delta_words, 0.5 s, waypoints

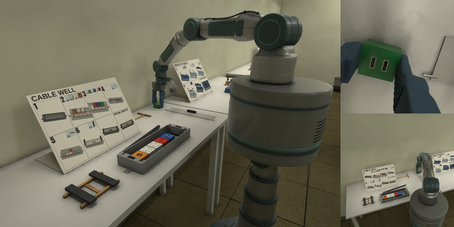R -60 442 1415, 0 100 -1, 77 -1 -64, 49. Base. Camera 469, 0 34 94, 100 0 0

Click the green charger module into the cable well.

R right 8 up 57 near 12 tipaway 0 close 13 B500500500
